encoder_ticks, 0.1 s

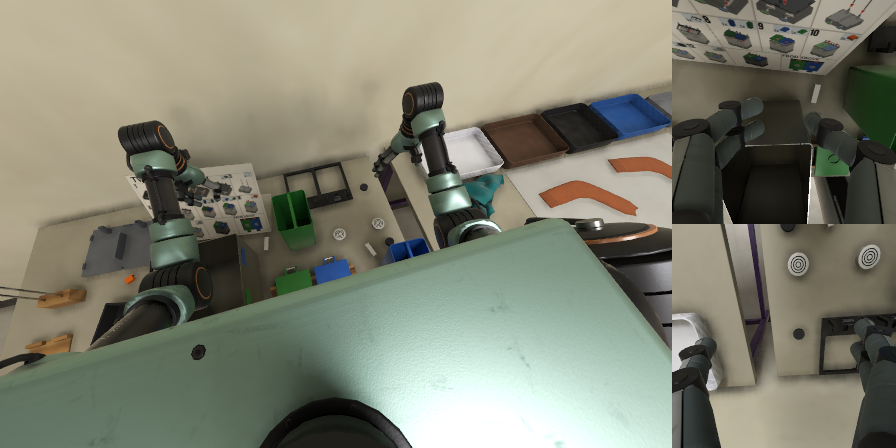R joints 23 18 92 18 -115 -88, 517 -342 293, 0 0 -100, 3 100 0, 126, tips 0 -73 146, 12 72 147, -12 72 147. L joints 30 4 84 4 -113 84, 561 263 295, 0 0 -100, -9 -100 0, 37, tips 0 28 145, 12 -27 147, -12 -26 147. Torso joints 906. Base. Camera 114 -18 884, 40 -11 -91, -27 -96 0
2304,2250,3096,2253,745,1050,126,0,-73,146,12,72,147,-12,72,147,2389,2093,2998,2090,758,3005,37,0,28,145,12,-27,147,-12,-26,147,906,0,0,2048

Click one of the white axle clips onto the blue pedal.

2288,2239,3116,2245,741,1131,106,0,-62,145,12,60,147,-12,60,147,2380,2075,3004,2074,761,2999,25,0,23,144,12,-23,146,-12,-22,146,906,0,0,2048
